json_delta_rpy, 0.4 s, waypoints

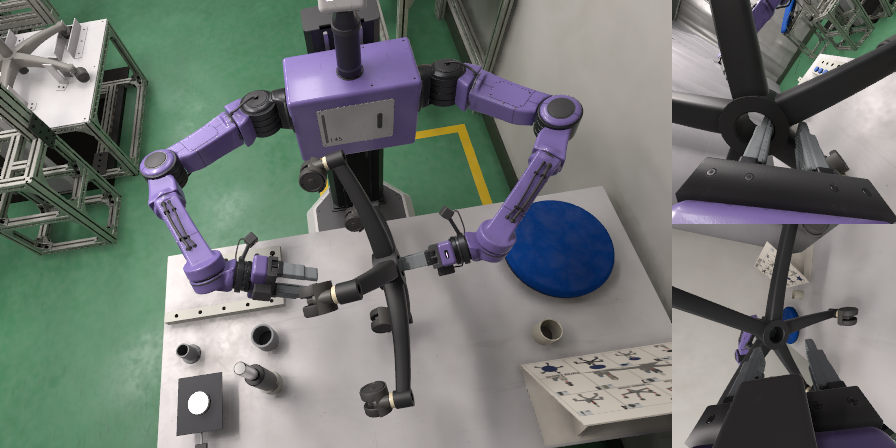R 560 -170 366, 15 92 -36, 22 -39 -89, 58. L 527 37 304, 1 -97 -25, -40 23 -89, 34. Base. Camera 862 -68 1211, -45 -3 -89, 13 99 -9

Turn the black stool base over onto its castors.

{"right": {"position": {"x": 47.7, "y": -73.1, "z": -5.6}, "rotation": {"roll": -26.7, "pitch": -3.5, "yaw": -11.1}}, "left": {"position": {"x": 8.3, "y": 52.3, "z": 14.1}, "rotation": {"roll": 20.7, "pitch": -0.6, "yaw": 0.6}, "grip": 0.00}, "base": {"forward": 0.0, "left": 0.1, "turn_left": 0.0}}
